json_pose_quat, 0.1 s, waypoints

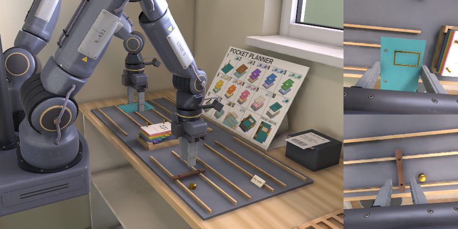R 403 -252 70, 0 0 -100, 1 -100 0, 33. L 420 140 104, -1 0 -100, 1 -100 0, 75. Base. Camera -88 -1059 552, 45 82 -35, 88 -48 1
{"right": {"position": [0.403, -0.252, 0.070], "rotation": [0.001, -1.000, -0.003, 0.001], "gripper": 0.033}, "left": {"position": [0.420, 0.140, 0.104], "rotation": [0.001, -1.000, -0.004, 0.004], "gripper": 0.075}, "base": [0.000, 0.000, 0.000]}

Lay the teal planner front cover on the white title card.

{"right": {"position": [0.403, -0.253, 0.071], "rotation": [-0.002, -1.000, -0.001, 0.004]}, "left": {"position": [0.438, 0.038, 0.104], "rotation": [-0.002, -1.000, -0.003, 0.005], "gripper": 0.065}}
